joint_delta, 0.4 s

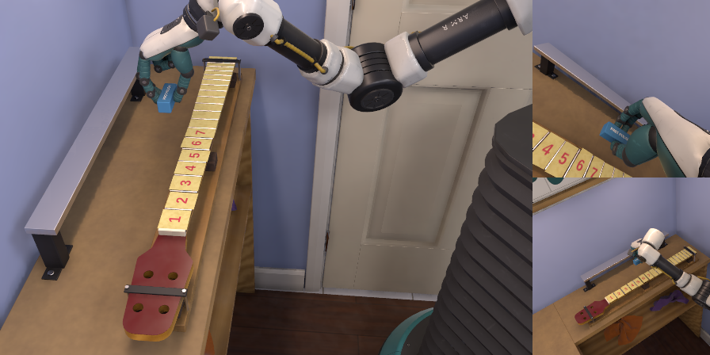R joints 42 30 92 8 -95 27, 567 -467 132, 6 -3 -100, 82 -57 6, 17, tips 15 30 124, 24 62 125, 6 62 125, -10 43 56, -22 42 51. Torso joints 317. Base. Camera 800 279 617, -37 -65 -66, -87 50 0

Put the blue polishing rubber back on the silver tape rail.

R498556477558525494485t502519494i498491497m499491496r500500500l500500500 B500500500
